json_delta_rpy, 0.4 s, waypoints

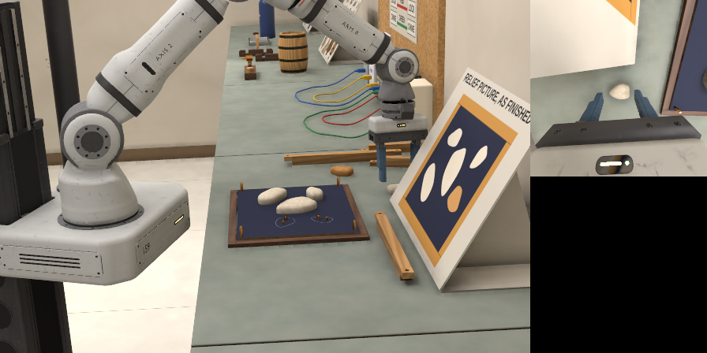R 594 283 40, 2 -6 -100, -90 -43 0, 56. Camera 816 -1291 533, -29 91 -30, 95 29 -5

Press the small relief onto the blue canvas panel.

{"arm": {"position": {"x": -0.1, "y": -0.2, "z": -4.1}, "rotation": {"roll": 0.1, "pitch": -0.1, "yaw": 0.0}}}
